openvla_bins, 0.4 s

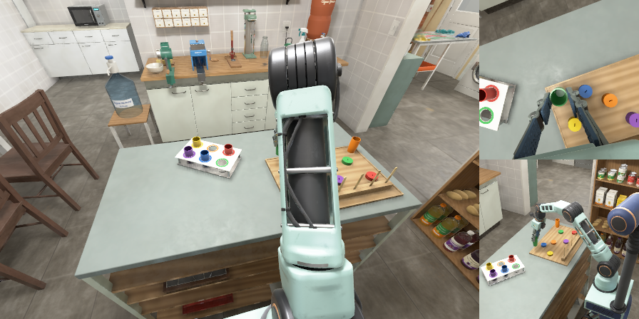R 176 -78 855, -3 57 82, 99 -10 10, 37. Base. Camera 644, 0 -74 -67

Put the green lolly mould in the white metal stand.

56 132 111 128 128 128 51 128 128 128
